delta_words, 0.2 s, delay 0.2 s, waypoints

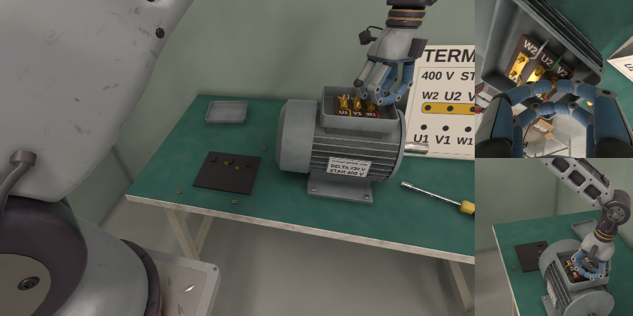R 286 307 487, -9 98 -18, 90 16 40, 5, tips 18 -10 131, 18 11 131, -18 6 130, -18 -6 130. Base. Camera 535, -5 68 73, 100 7 0

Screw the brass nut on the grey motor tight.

R down 1 near 1 tipaway 0 open 8t500495500i500505500m500505500r500495500 B499500500
